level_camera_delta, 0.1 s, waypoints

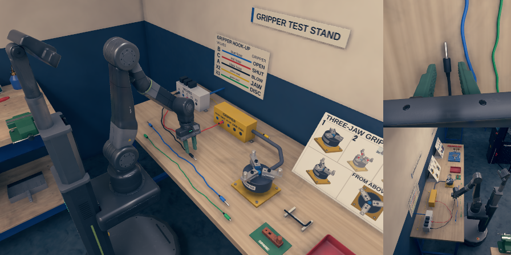R -18 855 1007, 12 98 -17, -82 0 -57, 34. Base. Camera 1764, -1 59 81, 100 2 0

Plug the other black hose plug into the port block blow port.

R500500500500500500503 B500500500
